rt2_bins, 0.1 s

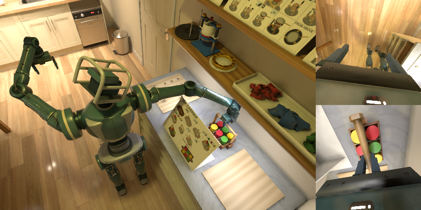R -242 -712 166, 0 0 -100, 2 -100 0, 15. L 530 262 418, 0 0 -100, 0 -100 0, 110. Base. Camera -657 35 1274, 55 -28 -79, -44 -90 1

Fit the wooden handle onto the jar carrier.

0 127 128 127 128 128 128 254 128 128 128 128 128 128 0 128 128 128
